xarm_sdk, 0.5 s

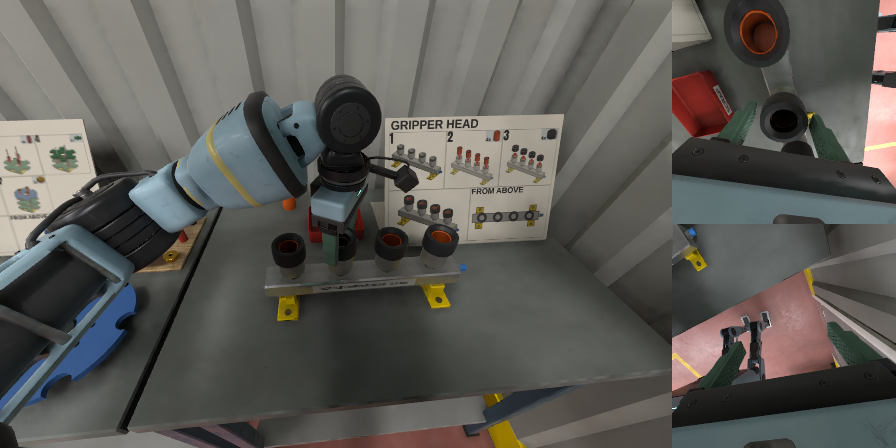R 331 -397 310, 0 0 -100, 0 -100 0, 110. L 495 36 147, -1 1 -100, -96 27 1, 71. Base. Head 7 41. Camera 207 10 442, 74 9 -66, 12 -99 0
right.set_servo_cartesian([330.7, -396.9, 310.2, -180.0, 0.0, 0.0])
right.set_gripper_position(850)
left.set_servo_cartesian([494.8, 36.4, 146.5, 179.5, 0.5, -105.6])
left.set_gripper_position(550)
base.move(0.0, 0.0, 0.0)
head.move(6.9, 41.4)

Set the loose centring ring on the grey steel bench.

left.set_gripper_position(400)
base.move(-0.1, -0.1, 0.0)
head.move(6.8, 41.5)
